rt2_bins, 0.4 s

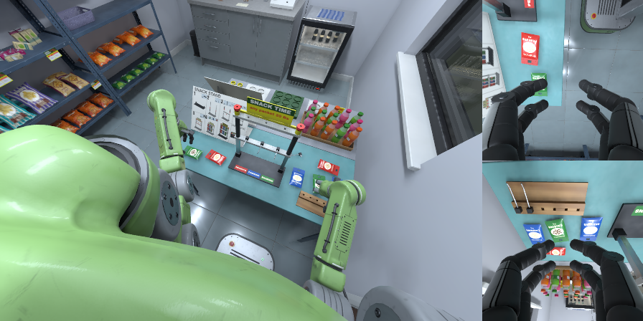R 490 -217 215, 45 -6 -89, 2 100 -6, 22, tips 18 -19 147, 18 19 146, -18 19 147, -18 -19 147. L 404 463 288, 0 0 -100, -100 0 0, 45, tips 18 31 146, 18 -30 146, -18 -30 146, -18 30 146. Base. Camera 94 28 913, 47 21 -86, 40 -92 0

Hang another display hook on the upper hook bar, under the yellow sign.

0 126 84 79 126 127 126 210 128 128 128 128 128 128 128 128 128 128 128 128 128 128 128 128 128 128 164 128 128 128 128 128 128 128 128 128 128 128 128 128 128 128
